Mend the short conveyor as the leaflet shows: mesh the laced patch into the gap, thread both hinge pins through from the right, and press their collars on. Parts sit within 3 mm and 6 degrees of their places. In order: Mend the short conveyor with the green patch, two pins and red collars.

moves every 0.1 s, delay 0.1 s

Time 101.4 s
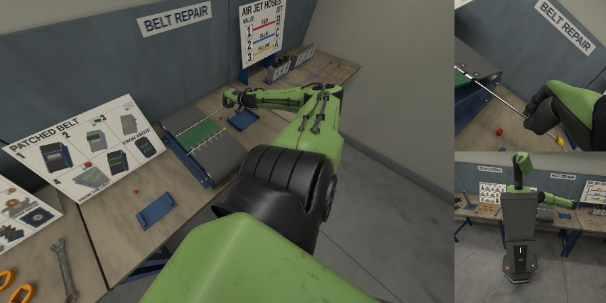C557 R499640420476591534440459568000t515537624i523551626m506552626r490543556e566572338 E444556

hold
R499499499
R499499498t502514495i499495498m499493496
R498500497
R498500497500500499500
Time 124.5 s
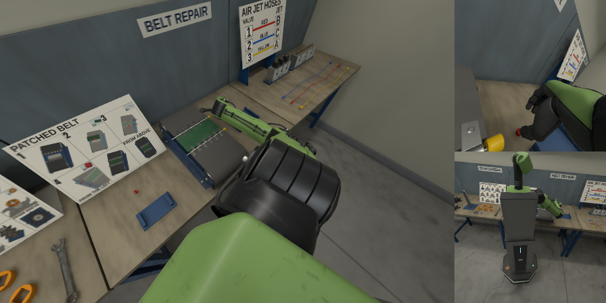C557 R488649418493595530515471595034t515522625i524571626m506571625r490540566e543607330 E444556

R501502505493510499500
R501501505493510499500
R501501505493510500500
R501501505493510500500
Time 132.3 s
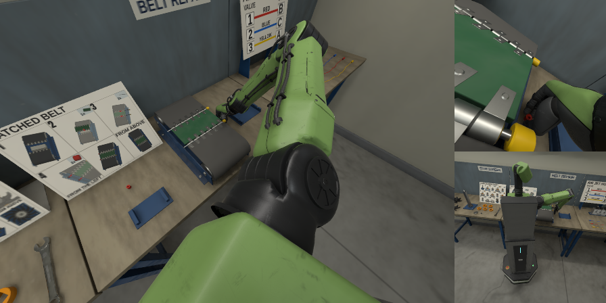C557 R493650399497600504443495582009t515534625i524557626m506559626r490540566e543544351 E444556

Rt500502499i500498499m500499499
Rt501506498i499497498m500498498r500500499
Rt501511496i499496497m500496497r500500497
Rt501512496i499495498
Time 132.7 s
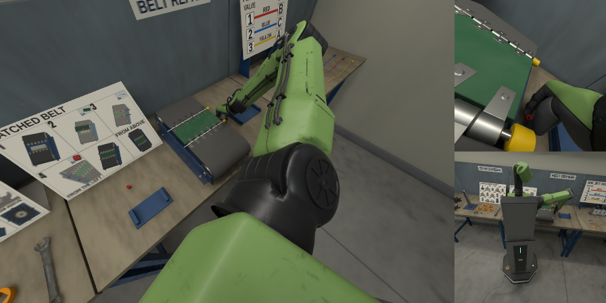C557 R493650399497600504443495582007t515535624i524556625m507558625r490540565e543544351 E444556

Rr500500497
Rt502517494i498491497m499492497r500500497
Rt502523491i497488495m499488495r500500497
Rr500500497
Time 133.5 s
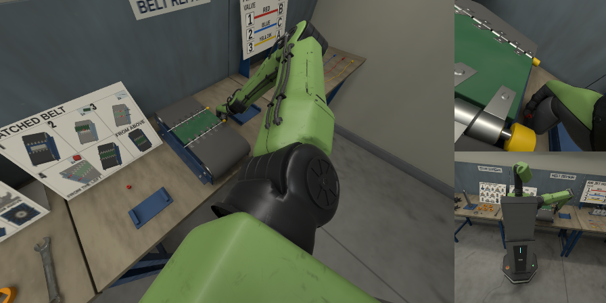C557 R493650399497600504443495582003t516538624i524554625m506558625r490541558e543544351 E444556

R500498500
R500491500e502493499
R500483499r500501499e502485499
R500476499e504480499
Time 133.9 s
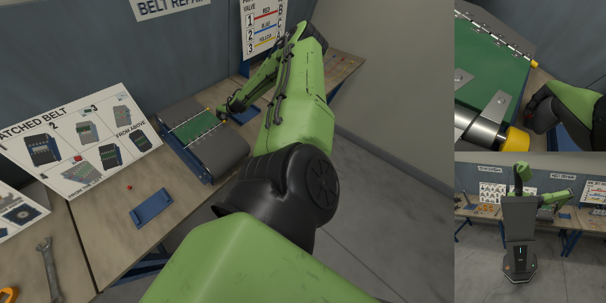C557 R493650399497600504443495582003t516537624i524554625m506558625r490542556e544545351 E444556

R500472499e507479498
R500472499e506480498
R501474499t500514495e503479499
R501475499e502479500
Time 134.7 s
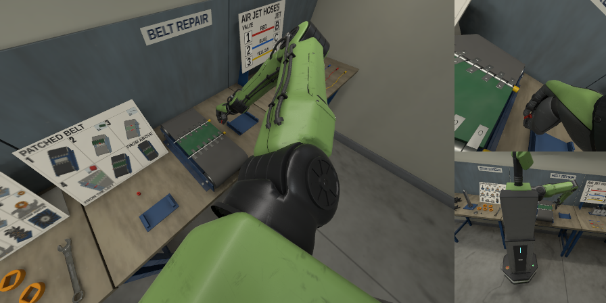C557 R493650399497600504443495582003t516537624i524554625m506558625r490543556e544545351 E444556

hold
hold
R499500500t499514494
hold
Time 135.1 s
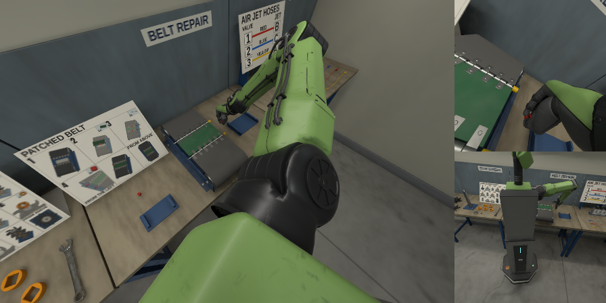C557 R493650399497600504443495582003t515537624i524554625m506558625r490543556e543544351 E444556

R497498499502498500500
R494495497504496500500
R491491495506494500500
R488488492507491500500
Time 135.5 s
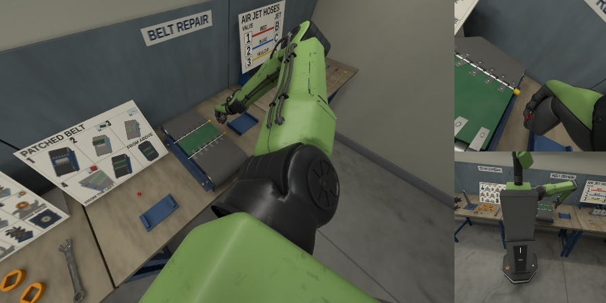C557 R491648398497600508440492579003t515537623i523554625m506558625r490543556e545544351 E444556

R486486490508490499500
R486486489509490499500
R485486489509490499500
R485486488509490499500
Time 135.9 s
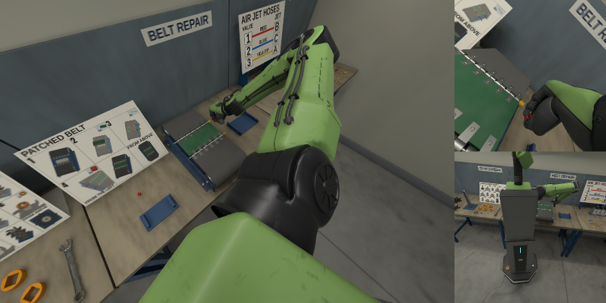C557 R485643394497598520429484568003t515537623i523554625m506558625r490543556e551545349 E444556

R485486487510490499500t499514495m500490495
R485487487510489499500
R486488488509490498500
R487487488509490498500
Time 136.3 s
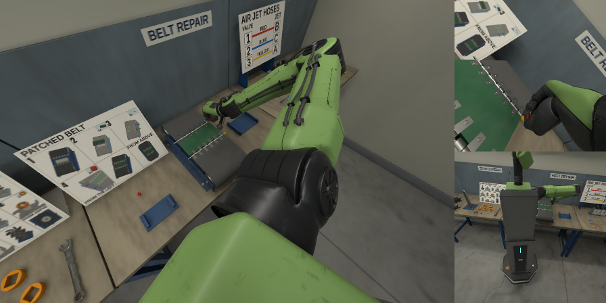C557 R479636390495594533419477553003t514537623i523553625m506558625r490543556e557550346 E444556

R486487488509490499500
R486487488510490499500
R486487488510490499500
R485486488510490499500
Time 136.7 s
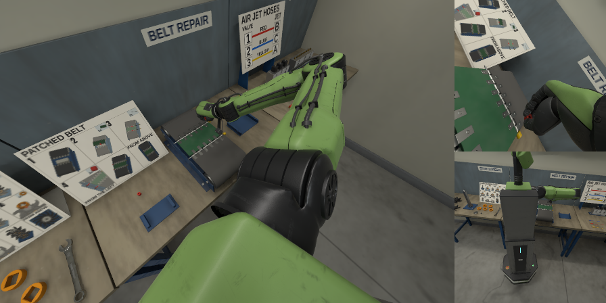C557 R473631385491589545411472537003t514537623i523553625m506558625r490543556e561556344 E444556

R485486487510490498500
R489490490507493499500
R495496495503497500500
R498499499501499500500
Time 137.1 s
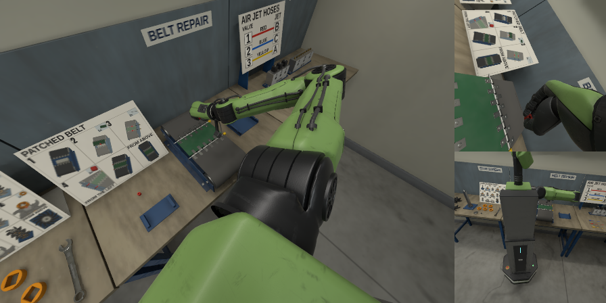C557 R467625381487583554407470523003t514537623i523553625m506558625r490543556e564562342 E444556

hold
hold
hold
B500500502
B500500507
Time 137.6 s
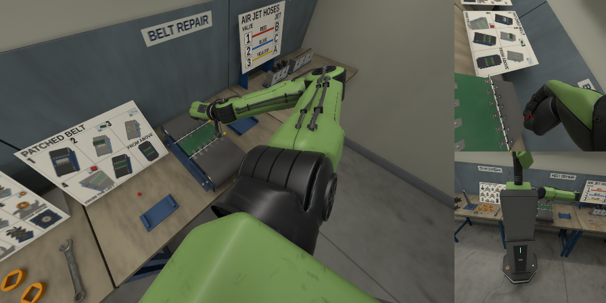C557 R467625381486583555407470522003t514537623i523553625m506558625r490543556e564562341 E444556

B500500515
B500500523
B500500530
R499500499 B500500537
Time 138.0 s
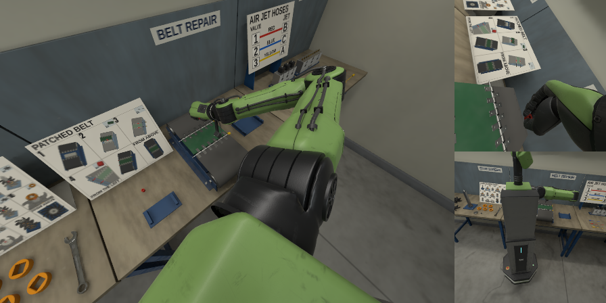C557 R467625381486583554407470522003t514537623i523553625m506558625r490543556e564562341 E444556

B500500543
B500500549
B500500555
B500500561
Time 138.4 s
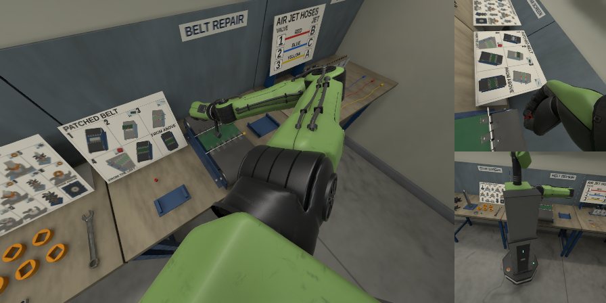C557 R467625381486583554407470522003t514537623i523553625m506558625r490543556e566562340 E444556

B500500565
B500500570
B500500574
B500500577
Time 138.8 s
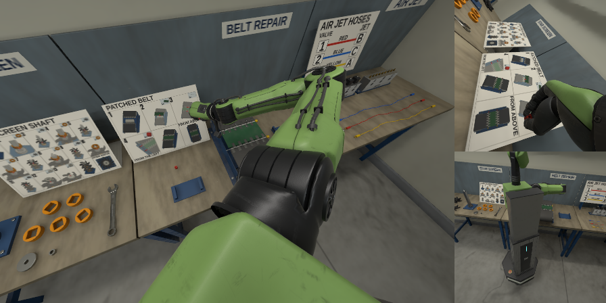C557 R467625381486583554407470522003t514537623i523553625m506558625r490543556e567562340 E444556

B500500580
R499499499t501514495i499495498 B500500582
B500500583
R499500499500499500500 B500500584
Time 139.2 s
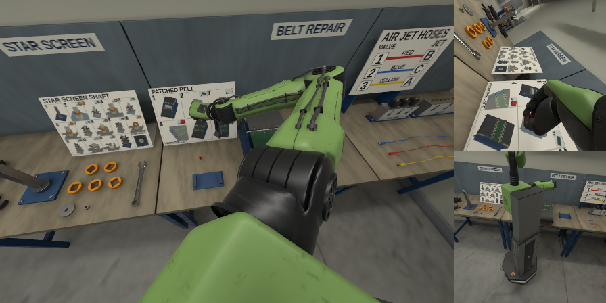C557 R467625380487583554407470522003t514537623i524553625m506557625r490543556e567562340 E444556

B500500585
B500500584
B500500583
B500500581
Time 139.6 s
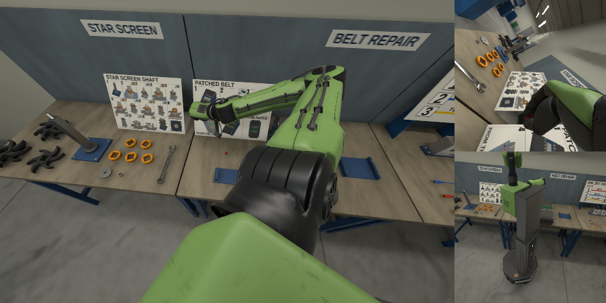C557 R467625380486583554407470521003t515537623i524553625m506557625r490543556e567562340 E444556

B500500579
B500500575
B500500571
B500500567
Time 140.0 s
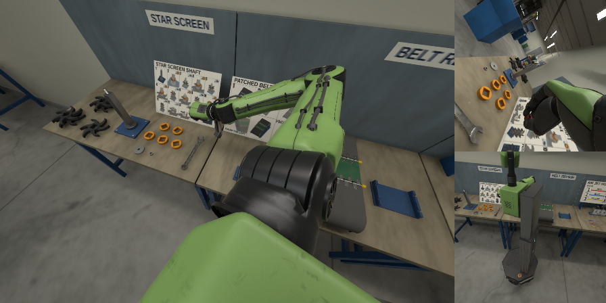C557 R467625380486583554407470521003t515537623i524553625m506557625r490543556e567562340 E444556

B500500562
R500500500 B500500557
B500500551
B500500544
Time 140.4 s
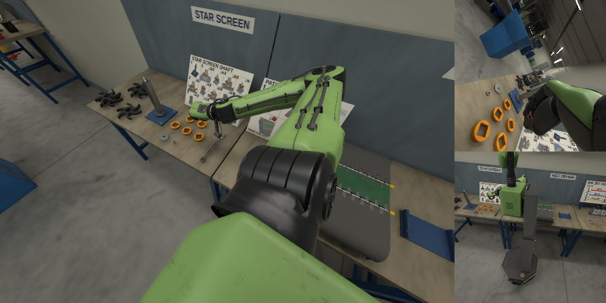C557 R467625381486583554407470521003t515537623i524553625m506557625r490543556e566562340 E444556

R500499500500501500500 B500500538
B500500532
R500500500 B500500524
B500500517
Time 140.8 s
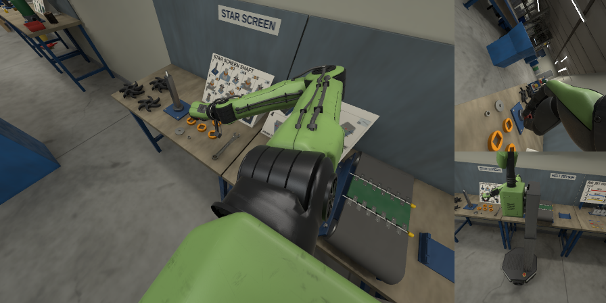C557 R467625381487583554407470522003t515537623i524553625m506557625r490543556e564562341 E444556

B500500510
B502500503
R500500500 B509500500
B520500499
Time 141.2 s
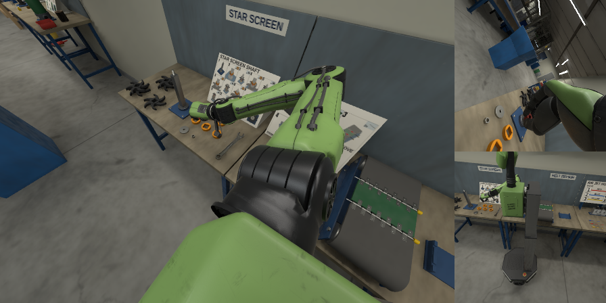C557 R467625381486583554407470522003t515537623i524553625m506557625r490543556e564562342 E444556

B531500500
B542500500
B551500500
B558500500
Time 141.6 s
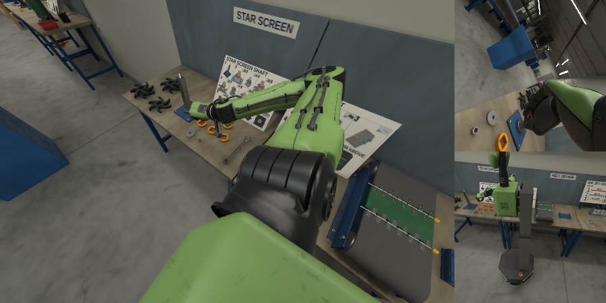C557 R467625381486583554407470522003t515537623i524553625m506557625r490543556e566562340 E444556

B562500500
B565500500
Rm500490494 B565500500
B563500500
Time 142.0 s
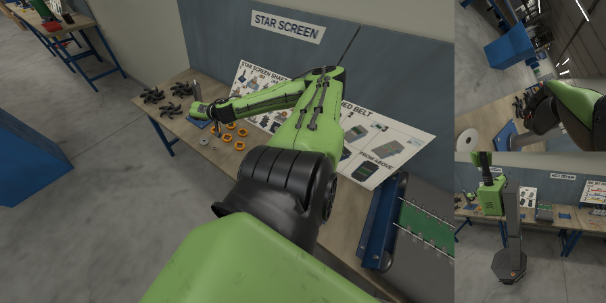C557 R467625381486583554407470522003t515537623i524553625m506557625r490543556e564562341 E444556

R500500500 B559500501
B553500501
B545500500
B535500500
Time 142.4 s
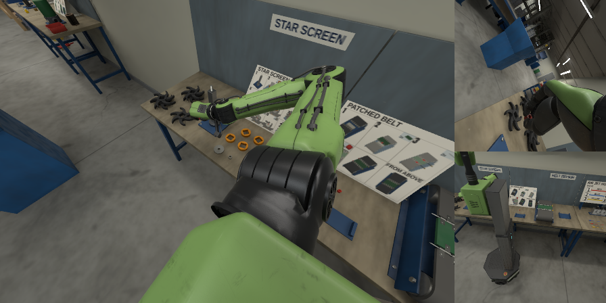C557 R467626381487583554407471522004t515537623i524553625m507558624r490543556e566562340 E444556

B524500500
B512500500
B503500497
B500500491
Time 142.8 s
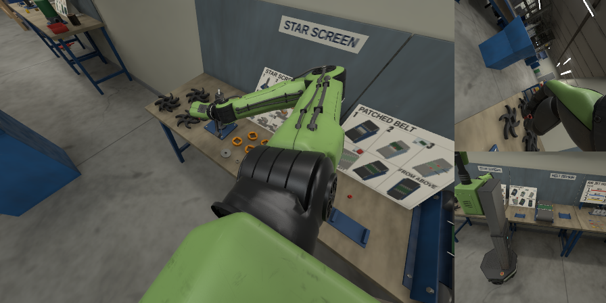C557 R468626381487583554407471522004t515537623i524553625m507558624r490543556e565562341 E444556

B499500481
B500500471
B500500462
R501500500 B500500454
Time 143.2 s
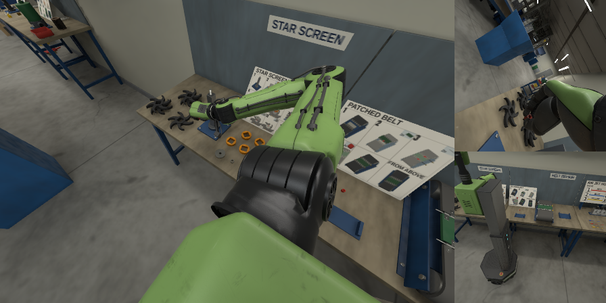C557 R467625381487583554407470522004t515537623i524553625m507558624r490543556e562562342 E444556

R501500500 B500500446
B500500439
B500500433
B500500428
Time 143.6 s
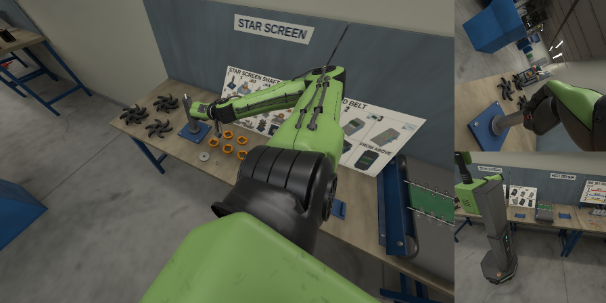C557 R467626381487583554407471522004t515537623i524553625m507558624r490543556e564562341 E444556

R500500500500501500500 B500500424
B500500421
B500500419
B500500418
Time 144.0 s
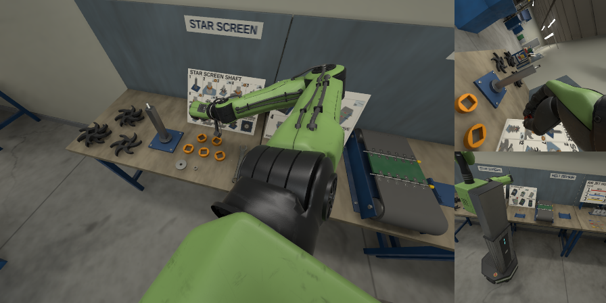C557 R467625381487583554407471523004t515537623i524553625m507558624r490543556e560562343 E444556

B500500420
B500500421
B500500423
B500500427
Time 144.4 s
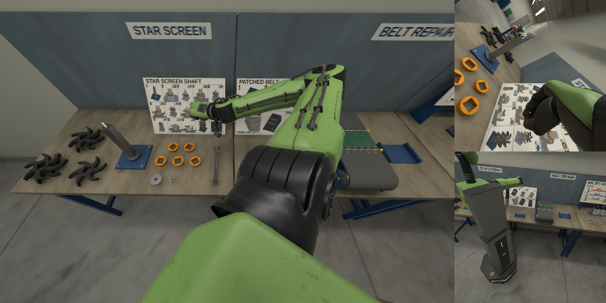C557 R467625381487583554407471523004t515537623i524553625m507557624r490543556e564562342 E444556

B500500432
B500500438
B500500445
B500500453
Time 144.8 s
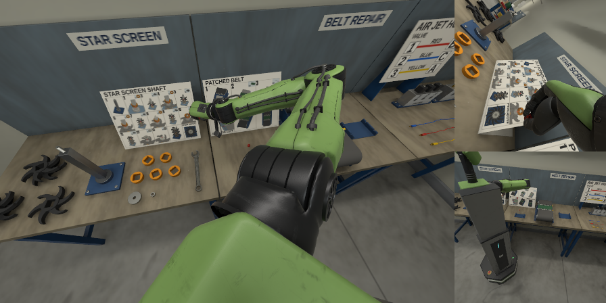C557 R467625381487583554407470523004t515537623i524553625m507557624r490543556e561562343 E444556

B500500461
R499499499 B500500470
B500500479
B500500488
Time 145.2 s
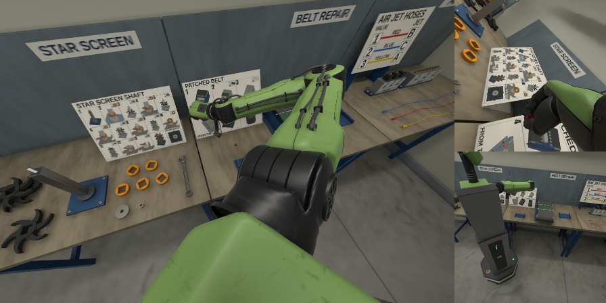C557 R467625381487583554407470523004t515537623i524553625m507557624r490543556e562562342 E444556

R499500499500499500500
hold
R500500500
hold
hold
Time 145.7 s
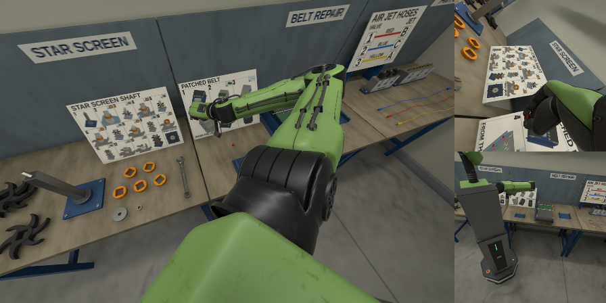C557 R467625381487583554407470522004t515537623i524553625m507557624r490543556e563561342 E444556

R505503501502501497500
R511507502504503494500
R517510505506504491500
R522512508507505489500
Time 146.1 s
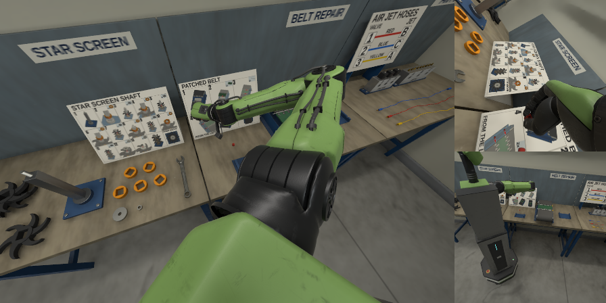C557 R472627382495581559406477524003t515537623i524553625m507557624r490543556e564563341 E444556

R525512509508506488500
R526512508508506487500
R527512507507506486500t501516494m499489494
R528513506506506486500t501515495i499496499m499489495
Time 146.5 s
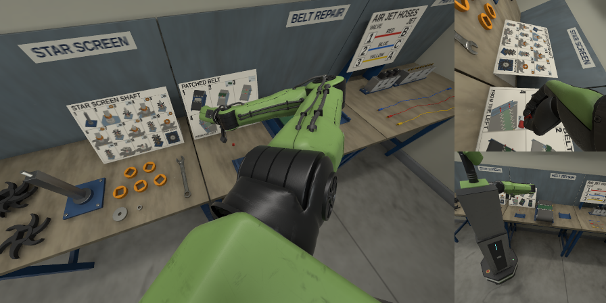C557 R482632386513574566405490530003t515537623i524553625m507557624r490543556e566567339 E444556

R527513507505506486500
R527512508505506486500
R527511508504506485500
R527510508504506485500
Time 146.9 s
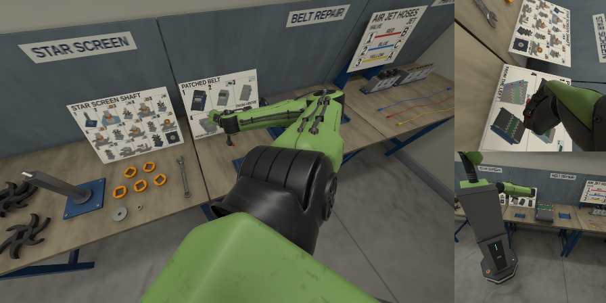C557 R495637389533563570408507538003t515537624i524554625m507558625r490543556e568575335 E444556

R526509508503506485500
R525509508502506486500
R524509508501506486500
R523509508500506485500
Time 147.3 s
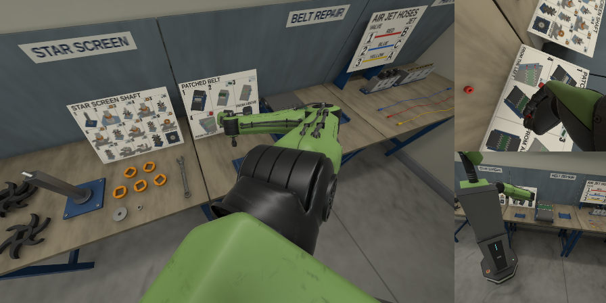C557 R507641393552551568415525546003t515537624i524554625m507558625r490543556e569583331 E444556

R523507509499507485500
R523506509499507485500
R524506509498506485500
R525505510497506485500t500514495i498494497
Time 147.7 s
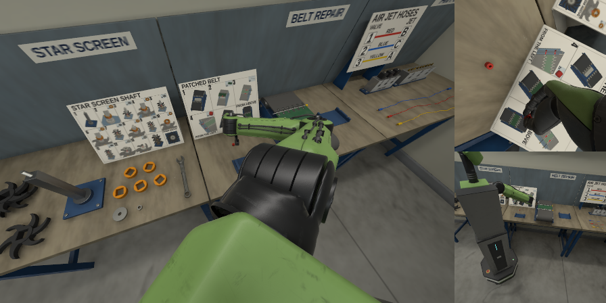C557 R519644397570537560429546554003t516537624i524554625m507558625r490543556e566593327 E444556

R525504511497506486500
R525504511496506486500
R526504511495506486500
R527505510495506486500i499495499
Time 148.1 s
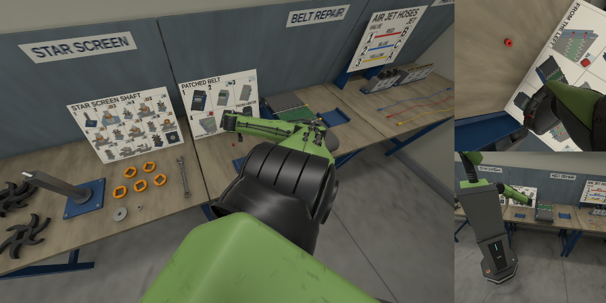C557 R531646401582524551446563556003t515537624i524554625m507557625r490543556e563598326 E444556

R528505510494506487500t500516494i499494498
R529504510493506487500t500514495i499495498
R529502510493506487500
R529501509493505488500t500515494i498495498
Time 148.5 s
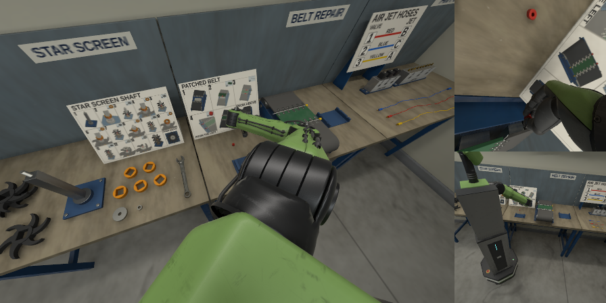C557 R542647405589513543463576553003t515537624i524554625m507557625r490543556e560600327 E444556

R525501508493504490500
R520501507494504493500t500514495
R515501505496503495500
R510500503498501497500
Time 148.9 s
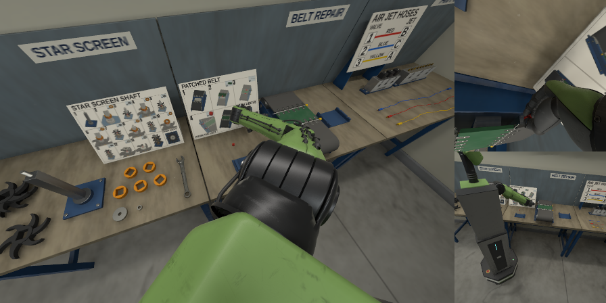C557 R553648408593505536477585547003t515537623i524554625m507557625r490543556e556601328 E444556

R505499501499500498500
R502499500
hold
hold
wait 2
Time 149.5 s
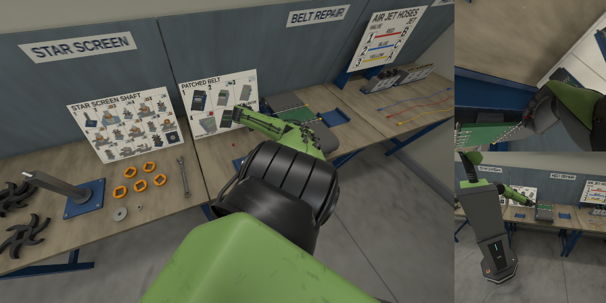C557 R555648408593503535480586546004t515537624i524554625m507557625r490543556e556600329 E444556

R501500499
hold
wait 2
R502500501502500501500
R504500501503500502500
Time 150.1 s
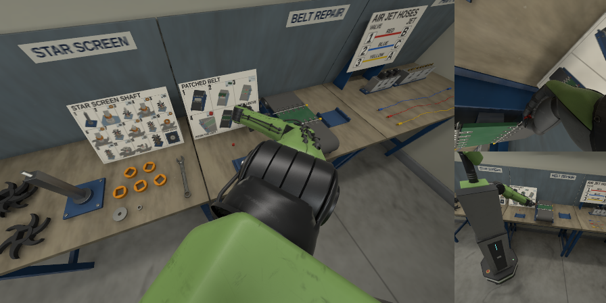C557 R555648408593503535480586546004t515537624i524554625m507557625r490543556e556600329 E444556

R505501502504500502500
R505501502504500502500
R505500502503500502500
R504500502503500501500
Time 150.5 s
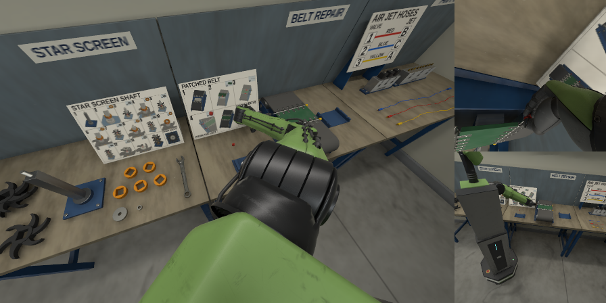C557 R557648409593504535477583551004t515537624i524554625m507557625r490543556e558599329 E444556

R503499501502500501500
R502499501
R501499500501500500500
hold
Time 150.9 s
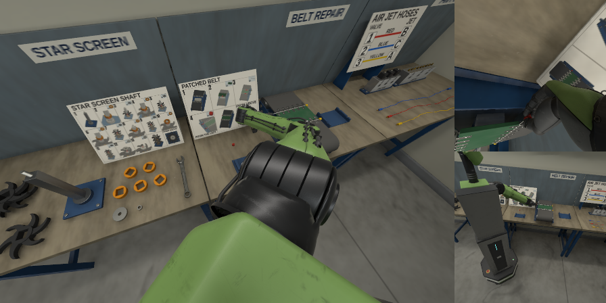C557 R558648410593504536476581553004t515537624i524554625m507557625r490543556e559598329 E444556

hold
hold
R501501500
R502502501
R502502500
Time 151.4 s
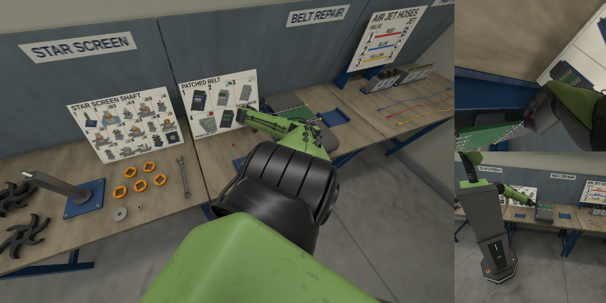C557 R559648410593504536476581554004t515537624i524554625m507557625r490543556e560598329 E444556

R502501500
hold
hold
hold
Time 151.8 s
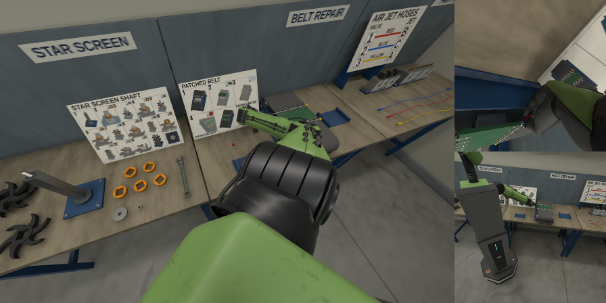C557 R560648410593503536476581554004t515537624i524554625m507557625r490543556e560598328 E444556

R500500500501500501500
R501499501
R501499501501500500500
R502499501501500500500t499514495i499496498
R502499501
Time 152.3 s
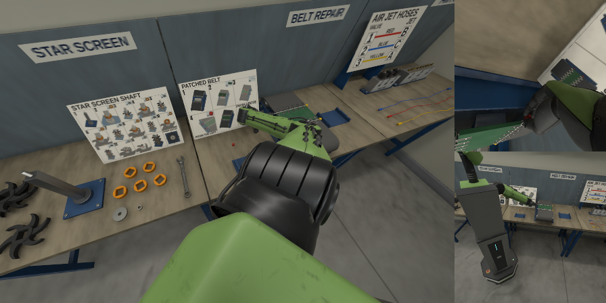C557 R560648410593504536476580555004t515537624i524554625m507557625r490543556e560597329 E444556

R502499500501500500500
hold
hold
R500500500
